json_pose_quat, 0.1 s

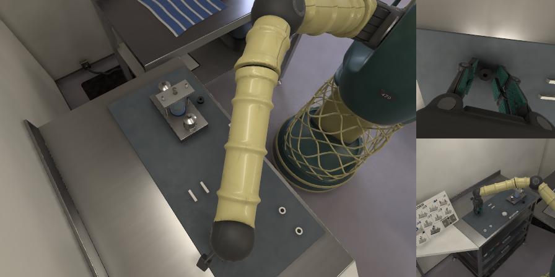R 940 -143 30, 0 0 -100, -42 -91 0, 42. Camera 995 -165 755, -34 -26 -90, -64 76 2
{"arm": {"position": [0.940, -0.143, 0.030], "rotation": [0.001, 0.977, -0.215, 0.001], "gripper": 0.042}}

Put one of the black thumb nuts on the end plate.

{"arm": {"position": [0.940, -0.142, 0.030], "gripper": 0.033}}
